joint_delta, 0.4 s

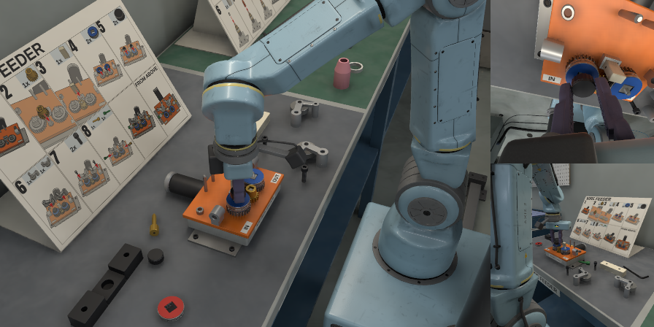R joints -2 4 37 117 -22 71 -9, 344 218 88, 0 0 -100, 50 -87 0, 25. Torso joints 355. Camera 63 773 698, 33 -68 -66, -91 -41 -3

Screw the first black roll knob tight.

R528516530488487499965491
